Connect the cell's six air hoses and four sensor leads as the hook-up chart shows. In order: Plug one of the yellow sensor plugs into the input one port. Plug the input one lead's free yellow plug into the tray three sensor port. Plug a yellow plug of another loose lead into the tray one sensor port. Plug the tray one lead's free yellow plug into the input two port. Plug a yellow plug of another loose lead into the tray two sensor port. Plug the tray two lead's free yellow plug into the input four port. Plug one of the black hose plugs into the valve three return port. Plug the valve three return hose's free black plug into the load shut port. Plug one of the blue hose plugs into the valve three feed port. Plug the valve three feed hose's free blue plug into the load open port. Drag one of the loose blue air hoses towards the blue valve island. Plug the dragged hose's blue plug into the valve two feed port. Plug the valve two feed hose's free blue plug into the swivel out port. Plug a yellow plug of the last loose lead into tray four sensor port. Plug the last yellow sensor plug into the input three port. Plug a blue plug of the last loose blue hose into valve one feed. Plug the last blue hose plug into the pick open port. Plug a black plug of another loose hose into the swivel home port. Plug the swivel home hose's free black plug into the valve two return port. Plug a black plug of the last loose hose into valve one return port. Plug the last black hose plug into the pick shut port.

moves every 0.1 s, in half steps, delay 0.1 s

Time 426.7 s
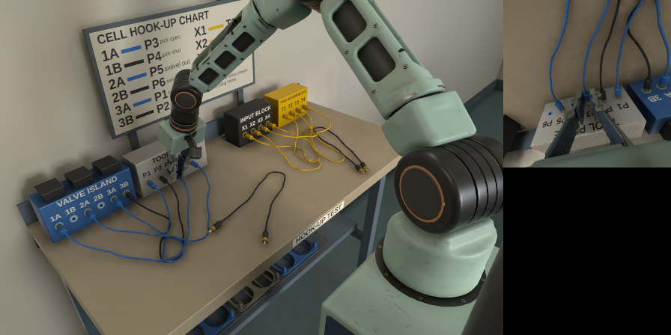C533 R445641463474592528428501431013e528523417

R486502514
R484502516
R482502518
R482502518
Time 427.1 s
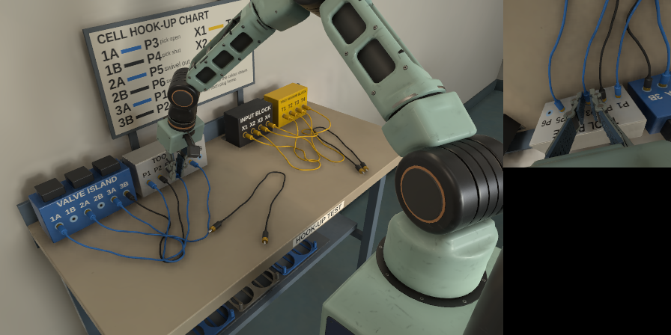C533 R444641464475593528428501431013e527524418

R484502514
R482502516
R480502518
R478502520
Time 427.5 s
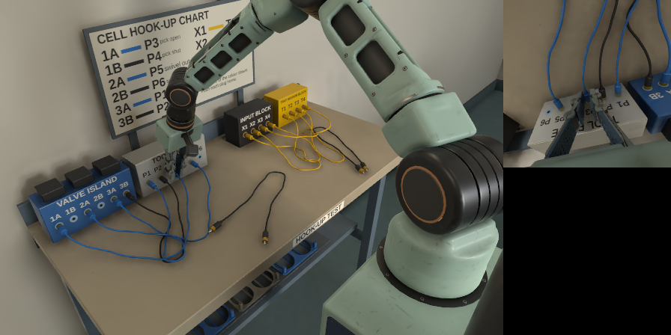C533 R444641464475593527428501431013e527526418

R496504502500500500500
R496502502502500502500
hold
hold
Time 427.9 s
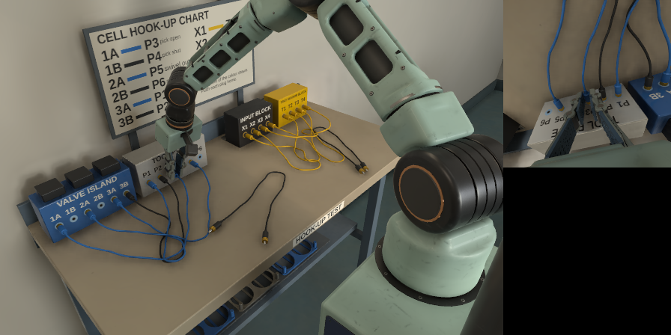C533 R444641464476593527428501431013e527525418

hold
hold
R496502502502498504500
R498502500
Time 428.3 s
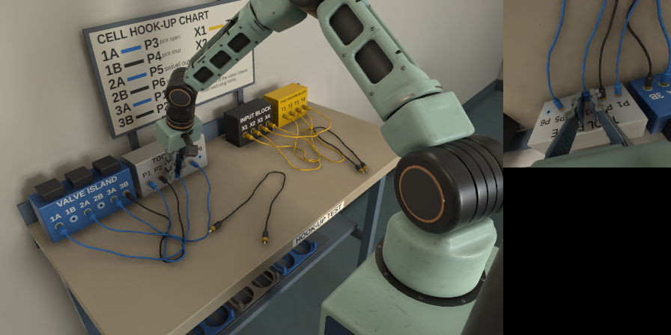C533 R444641464475593528428501431013e527525418

R498500500
hold
hold
R498500500500500502512
hold
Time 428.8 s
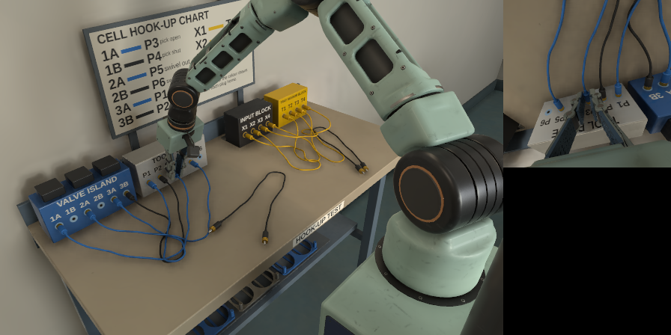C533 R444641464474592528428501430013e527524418

R498500500500500500500
hold
R504492498
R508474492
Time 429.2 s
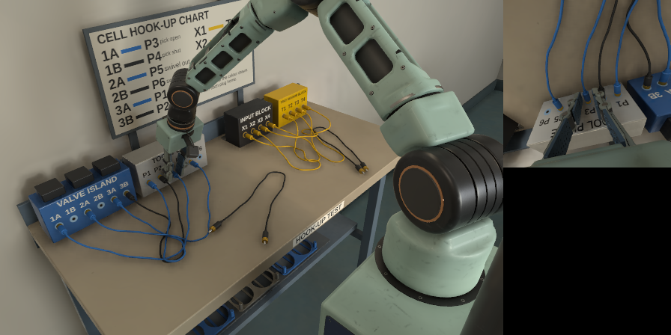C533 R443641464474592528428500431025e527524417

R518456480500494500500
R530448464500486500500
R538456454500470500503
R536472452498450498500
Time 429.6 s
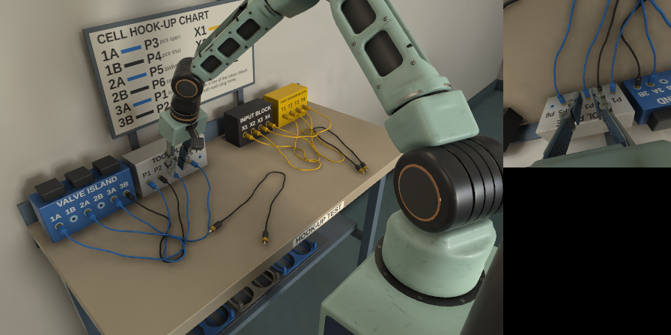C533 R447633460472592527432501427025e533517414

R536486452498438498500e590508532
R536494452498434498500e592524540
R536496452498434498500
R536500452498434498500
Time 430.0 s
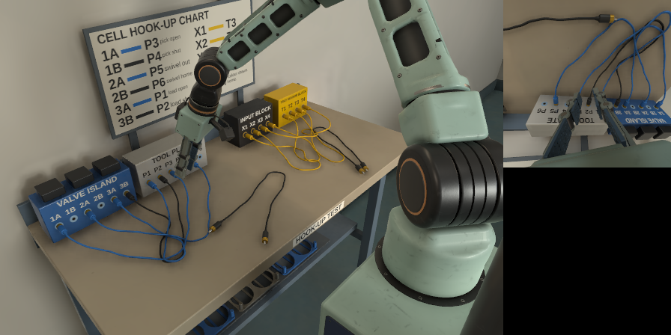C533 R455628449465593513468501405028e550516418

R536502450498432498500
R536504450498432498500
R536506452498432498500
R534508452498434498500e540554530
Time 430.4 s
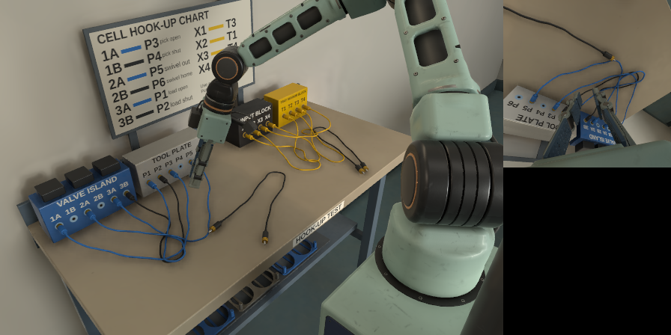C533 R463629438465593495518501402028e565524425

R534508454498438498500e530550526
R532512458500444498500e520542520
R528516464500452500500e510534514
R522520470500460498500e502526512
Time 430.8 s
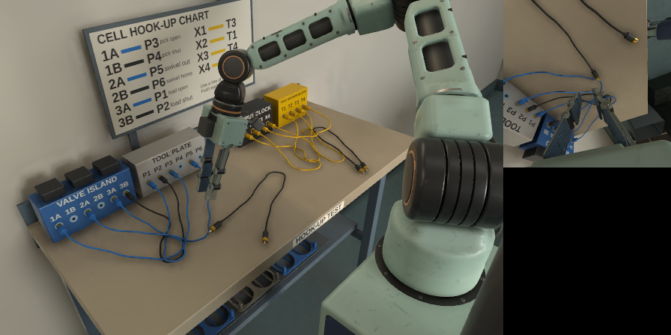C533 R471630428472594480560501420028e572534430

R518524476500470498500
R508528486500484500500
R504524496500492500500
hold
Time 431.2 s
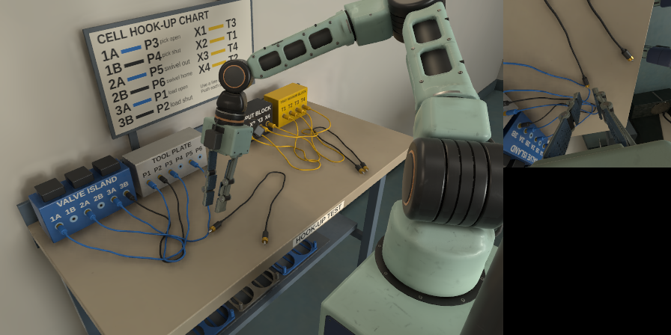C533 R475636423478594474577501436028e572540433

hold
hold
R502514500508500492497
R504530502516496484500
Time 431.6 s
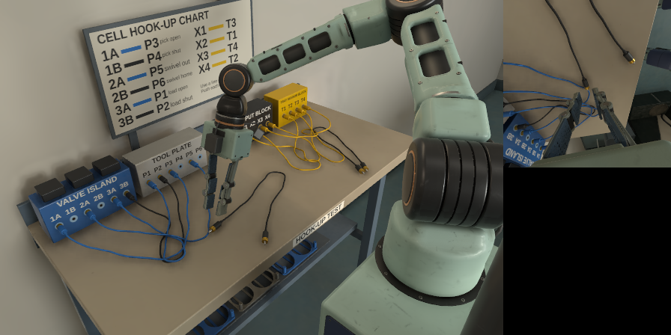C533 R475637423478594474578501437028e572540433

R502540502522494482500
R502542504524494482500
R502536502516498488500
R500528502
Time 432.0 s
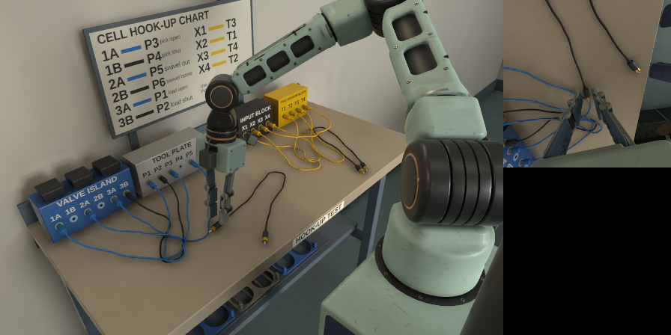C533 R475645424491599487580499440025e559534431

R502516502502500500500
hold
hold
hold
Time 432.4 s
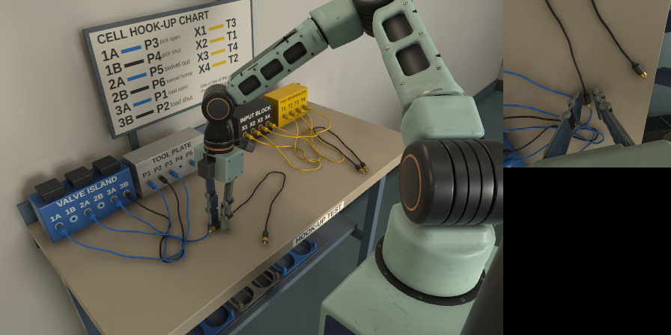C533 R476649424493599491580500440025e556535431

R500500500500500500475
hold
hold
hold
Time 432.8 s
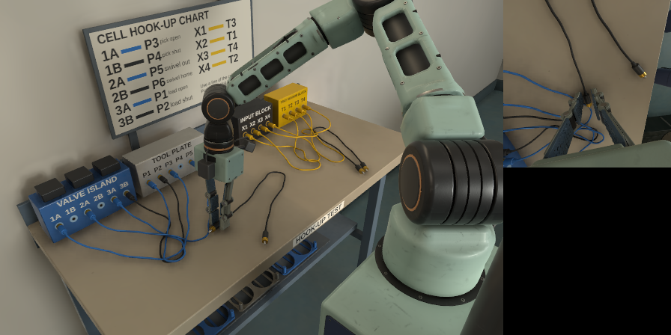C533 R476649424493599491580500440016e556534431

hold
hold
hold
hold
R500482500e508498498
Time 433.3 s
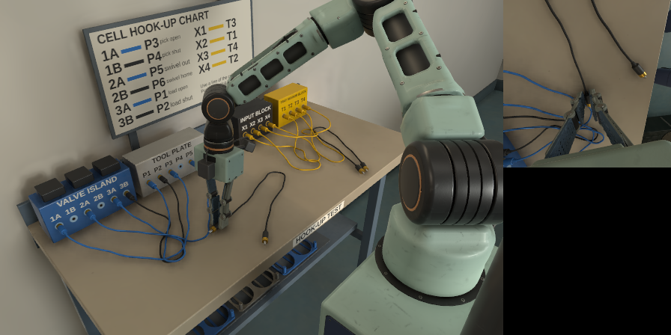C533 R476649424493599491580500440012e556534431

R500460502500502500500
R500438508500514498500
R496426516500528498500
R496428528500544500500
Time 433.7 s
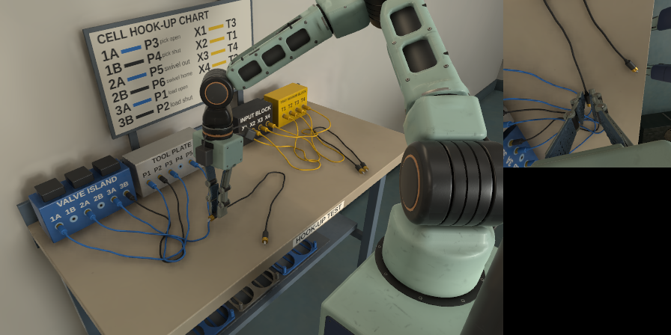C533 R475639425493599492575500434012e558531429

R496434540500558500500e514460476
R494444546498562500500
R492448554498564500500
R492456560500564500500
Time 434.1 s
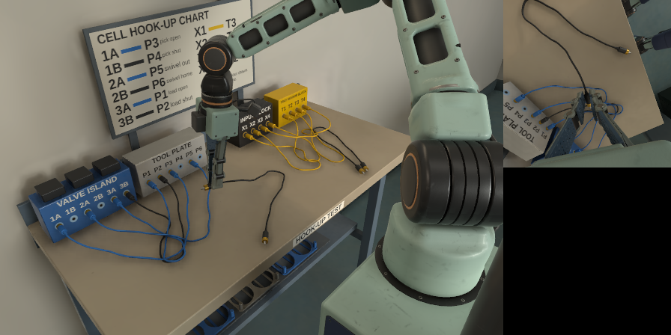C533 R474625434489599495540500408012e561521424

R492466562502564500500
R492480568502564498500e482492492
R494492572500564500500
R492508574500564500500
